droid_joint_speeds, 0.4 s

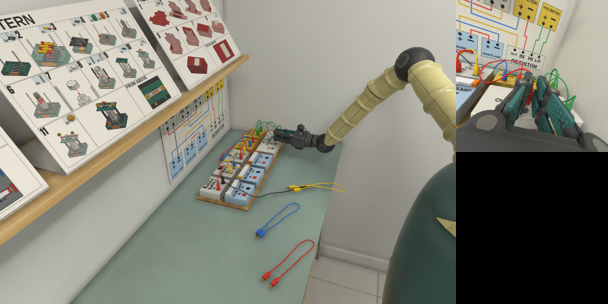R joints 118 35 8 91 128 -54 3, 965 -413 915, 95 30 -5, 30 -95 0, 11. Torso joints 598. Base. Camera 14 616 1647, 69 -52 -51, -63 -77 -6

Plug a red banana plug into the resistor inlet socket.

[-0.02, -0.01, -0.01, -0.01, 0.00, -0.02, 0.01, 1.00, 0.001, 0.000, 0.000, 0.000]
